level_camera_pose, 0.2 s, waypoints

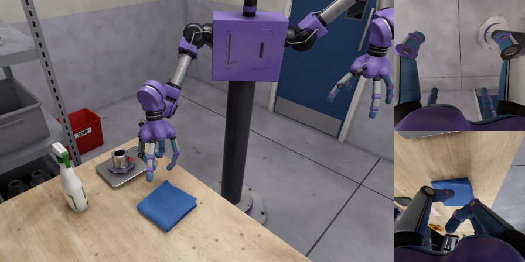R -134 702 791, 9 93 -35, 99 -13 -8, 40, tips 0 -30 179, -23 0 117, 0 30 179, -140 0 160. L 632 517 972, 0 100 0, -100 0 5, 195, tips 0 110 179, 110 0 179, 0 -110 179, -110 0 179. Camera 816, 0 57 82, 100 0 0
R467675448509593465599487492040t500500500i500500500m500500500r500500500 L658629493500600500400500505195t500500500i500500500m500500500r500500500

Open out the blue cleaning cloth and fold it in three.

R471677445509593466600492506040t500500499i498500496m500501501
